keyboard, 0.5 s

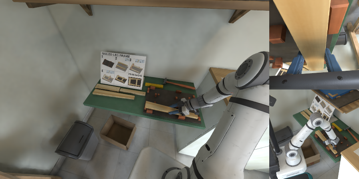R 268 639 387, -67 72 17, -25 0 -97, 42. Base. Head 29 47. Camera 1507, 0 73 68, 100 0 0

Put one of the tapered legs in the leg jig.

> d14 r9 s1 l1 x9
